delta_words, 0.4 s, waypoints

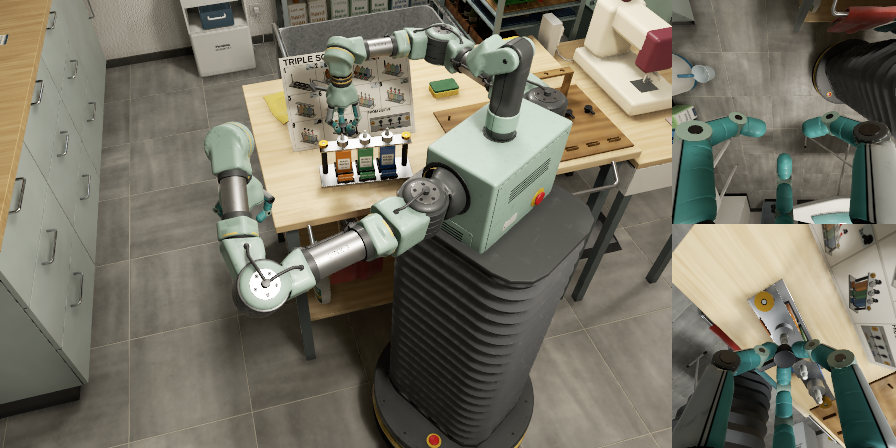R -24 1040 1339, 0 100 0, 79 0 61, 19, tips 0 -18 147, 17 9 146, -14 8 146. L -230 916 831, 0 100 0, 73 0 69, 44, tips 0 30 132, 26 -15 133, -26 -15 133. Base. Camera 1231, -3 74 67, 100 4 0

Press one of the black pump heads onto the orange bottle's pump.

R left 2 down 8 tipnear 1 cw 1 close 15t500516493i482487488m514491492 L right 0 tipaway 0 close 1t500500500i500500500m500500500 B500500500
